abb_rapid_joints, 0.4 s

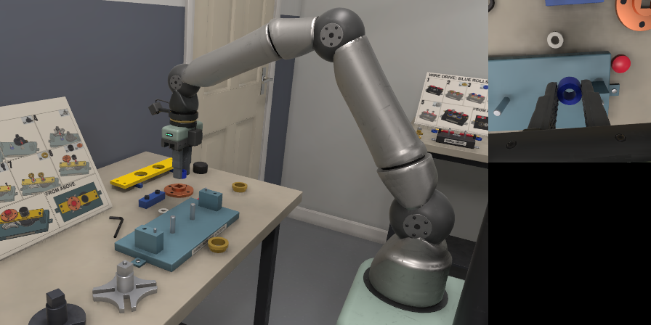R joints 3 28 3 89 -1 63 0, 591 -8 976, 0 0 -100, 0 -100 0, 24. Torso joints 464. Camera 52 833 1360, 38 -86 -33, -90 -43 8
MoveAbsJ [3.1,28.4,2.9,88.9,-1.3,62.8,0.0], vmax, fine, tool0;
g_MoveTo 24.5;
Set_torso [464.0];

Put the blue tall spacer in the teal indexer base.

MoveAbsJ [-3.3,24.1,4.2,95.2,-1.5,60.9,7.8], vmax, fine, tool0;
g_MoveTo 18.6;
